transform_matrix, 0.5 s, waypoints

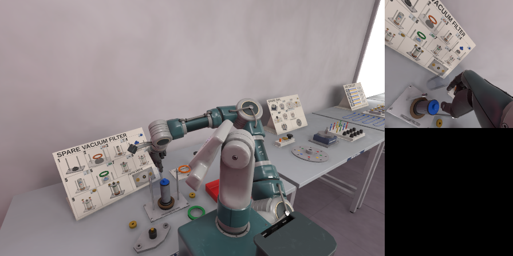R 483 23 202, -1 -17 -99, 100 0 -1, 17, tips 15 24 125, 15 70 126, 6 44 74, -10 40 66, -21 39 60. Base. Camera -204 253 657, 80 -47 -37, -51 -86 -2
matrix: -0.007 1.000 -0.011 0.483 0.986 0.005 -0.166 0.023 -0.166 -0.012 -0.986 0.202; gripper: 0.017; thumb: 0.015 0.024 0.125; index: 0.015 0.070 0.126; middle: 0.006 0.044 0.074; ring: -0.010 0.040 0.066; little: -0.021 0.039 0.060
base: 0.000 0.000 0.000

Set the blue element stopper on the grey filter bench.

matrix: -0.006 1.000 -0.005 0.462 0.986 0.005 -0.165 0.008 -0.165 -0.006 -0.986 0.177; gripper: 0.018; little: -0.021 0.040 0.060
